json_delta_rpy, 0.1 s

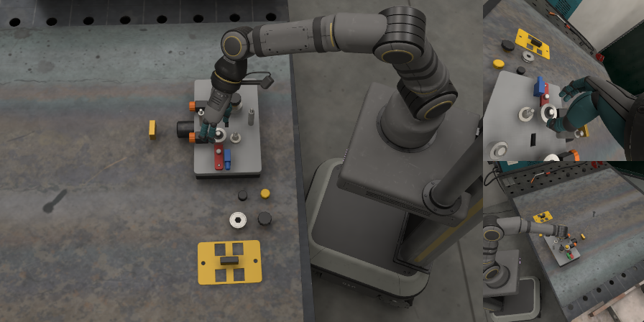R 470 221 109, 0 0 -100, 24 97 0, 47, tips 13 9 104, 20 69 105, 6 69 105. Base. Camera 216 764 1215, 14 -40 -91, -93 -36 1

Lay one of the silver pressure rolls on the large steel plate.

{}
